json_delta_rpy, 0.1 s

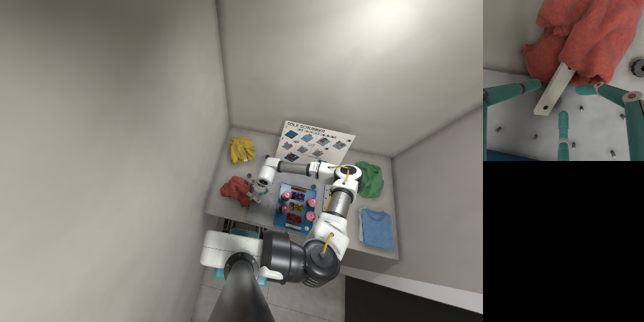R 343 -28 839, -8 11 -99, 89 -43 -12, 53, tips 0 -45 200, 23 14 199, -23 13 200. Base. Camera 34 3 2033, 40 7 -92, 16 -99 0

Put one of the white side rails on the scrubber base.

{"arm": {"position": {"x": 0.0, "y": 0.3, "z": -5.0}}}
